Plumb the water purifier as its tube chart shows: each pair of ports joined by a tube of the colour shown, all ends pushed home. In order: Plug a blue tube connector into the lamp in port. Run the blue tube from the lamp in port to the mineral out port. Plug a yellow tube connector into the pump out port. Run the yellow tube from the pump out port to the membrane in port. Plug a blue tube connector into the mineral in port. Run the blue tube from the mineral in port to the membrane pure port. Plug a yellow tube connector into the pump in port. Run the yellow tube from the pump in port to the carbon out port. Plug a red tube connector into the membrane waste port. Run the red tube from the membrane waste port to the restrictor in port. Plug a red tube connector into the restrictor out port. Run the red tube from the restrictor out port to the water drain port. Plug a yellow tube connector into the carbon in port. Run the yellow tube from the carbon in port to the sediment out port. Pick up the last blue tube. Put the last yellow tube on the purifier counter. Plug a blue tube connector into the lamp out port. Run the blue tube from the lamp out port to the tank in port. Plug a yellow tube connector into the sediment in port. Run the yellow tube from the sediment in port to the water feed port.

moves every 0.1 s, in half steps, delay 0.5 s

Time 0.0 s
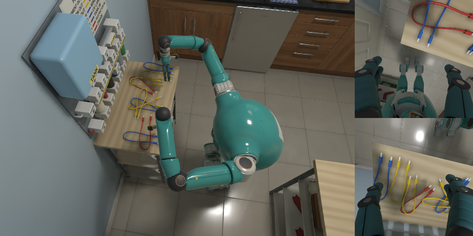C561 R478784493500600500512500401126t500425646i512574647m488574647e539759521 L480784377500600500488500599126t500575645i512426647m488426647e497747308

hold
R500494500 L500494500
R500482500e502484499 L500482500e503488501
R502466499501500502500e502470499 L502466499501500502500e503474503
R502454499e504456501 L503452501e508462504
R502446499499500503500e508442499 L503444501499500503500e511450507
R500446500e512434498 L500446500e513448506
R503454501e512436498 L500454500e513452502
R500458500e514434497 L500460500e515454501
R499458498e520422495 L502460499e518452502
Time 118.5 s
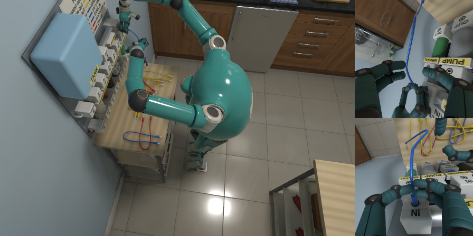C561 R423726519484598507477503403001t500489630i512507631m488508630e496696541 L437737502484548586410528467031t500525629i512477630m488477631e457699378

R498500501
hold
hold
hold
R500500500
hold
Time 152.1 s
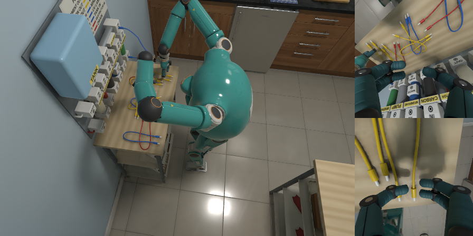C561 R476812511501600504522496598019t500482630i512518631m488517630e510701547 L450749440481597517431500428031t500525629i512477630m488477631e471681357

hold
R499498504501502502500
R498494511503502503500
R497490520503504503500
R497486529505506502500
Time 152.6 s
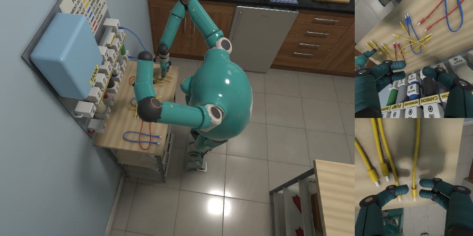C561 R475812510501600504521496598019t500482630i512518631m488517630e511700547 L450748440481597518431500428031t500525629i512477630m488477631e471680357

R496482537508506504500e521486505
R496480544508508506500 Le498502501
R496476548508510506500e529482511
R500478555508512504500e531482508
R497466558509512507500
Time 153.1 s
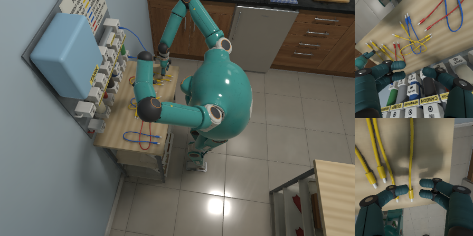C561 R475810515498600506525494597019t500482630i512518631m488517630e514699549 L450748440481597518431500428031t500525629i512477630m488477631e471680357

R502466561509514507500e544482516
R511478562508516506500e540490516
R509472561506516506500 Le497502499
R512472557506516506500e554498521
R519482555504518505500e545498514
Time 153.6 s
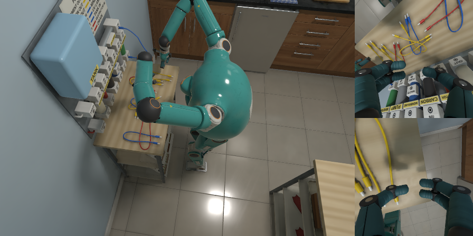C561 R473802529493599514534489593019t500482630i512518631m488517630e524695552 L450747440480596518431499428031t500525629i512477630m488477631e472680357

R515478548503518508500
R521490541499516504500e546516522
R522500532497514503500
R519504523496514501500e540530524
R520514514494512500500
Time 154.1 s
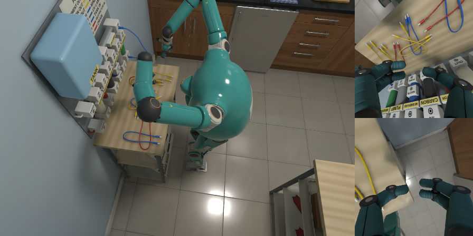C561 R477795545491597521549487586019t500482630i512518631m488517630e538695558 L450748440481597518431500428031t500525629i512477630m488477631e471680357

R514516504492508501500e530546525
R510518492490506501500e521546522
R509524484489504500500e512552521
R503530473489500498500e501558521
R494530464489496498500e490558519
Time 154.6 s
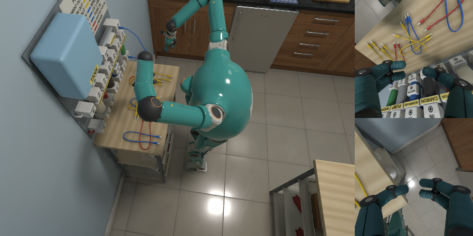C561 R483796553491598518561491579019t500482630i512518631m488517630e550703566 L450749440481597518431500428031t500525629i512477630m488477631e471681357

R489526457490492497500e480554516
R489524451490490495500e473552514
R490522446490488495500e465548510
R487520445492486496500e463546503
R486518443494484496500e456542501
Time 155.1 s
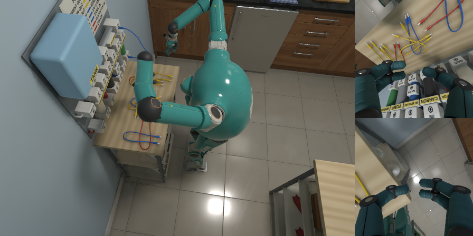C561 R484803547492599508562499578019t500482630i512518631m488517630e553718571 L450749440481597518431500428031t500525629i512477630m488477631e471681357

R485512446496484495500e453534498
R488512447498482494500e449528495
R488508449499482496500e451520494
R488504453499482498500e454516491
R492504458501484497500e454514489
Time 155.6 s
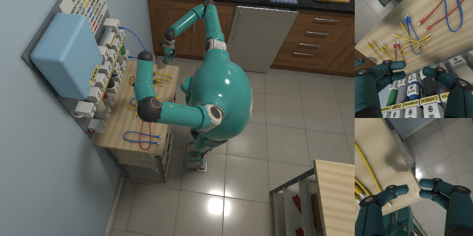C561 R480808533495600499552503585019t500482630i512518631m488517630e543731573 L450748440481597518431500428031t500525629i512477630m488477631e472680357

R489498464504484499500e457506487
R495504468503484497500
R493498473504486499500e466500489
R496502478504488499500
R496498482504490501500e474496492
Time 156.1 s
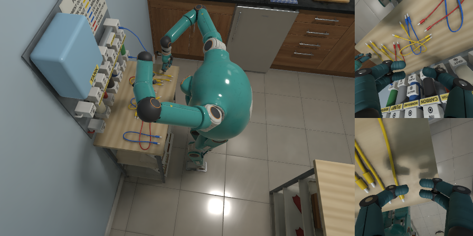C561 R477810519499600499537502593019t500482630i512518631m488517630e530737571 L450748440481597518431499428031t500525629i512477630m488477631e472680357

R497498486502494499500
R498498488502496499500
R498498494502496499500
R499500498
hold
